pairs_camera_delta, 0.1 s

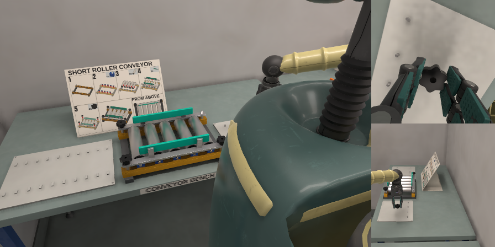R 342 -29 1080, 1 82 57, 36 52 -77, 36. Base. Camera 659, -2 -83 -56

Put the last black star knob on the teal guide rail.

position x=-31 y=-40 z=-20 rotation rx=-0.3 ry=-15.3 rz=-10.4 grip=-10 | base forward=+0 left=+0 turn_left=+0.0
